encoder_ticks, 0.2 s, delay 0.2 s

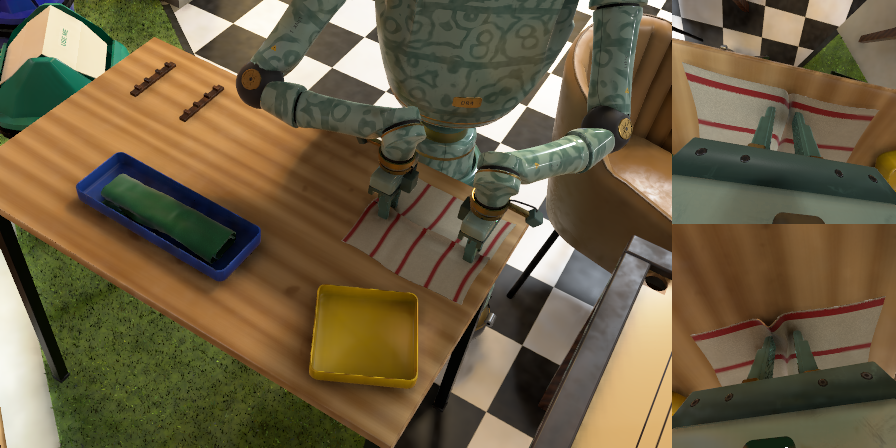R joints 39 40 -63 121 87 -120 51, 342 -161 13, 1 1 -100, -84 55 0, 26. L joints 50 4 -61 81 82 -124 -21, 447 -3 13, 0 0 -100, 83 -56 0, 25. Torso joints 333. Base. Camera 1357 -364 1127, -65 7 -75, 2 100 7
2491,2499,1337,3426,3042,683,2632,26,2616,2091,1354,2974,2985,633,1814,25,333,0,0,2048

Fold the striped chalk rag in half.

2485,2498,1339,3418,3031,693,2619,12,2614,2091,1356,2966,2980,643,1802,16,333,0,0,2048
